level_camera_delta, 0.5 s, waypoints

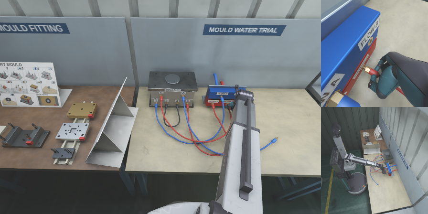R 443 784 677, -46 81 37, 88 48 6, 0, tips 18 36 104, 19 61 104, 7 33 70, -8 29 64, -17 31 57. Base. Camera 823, 0 75 66, 100 0 0

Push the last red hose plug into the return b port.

R500499507500500500500t502523477i504479486m500500500r500500499l501500501 B500500500
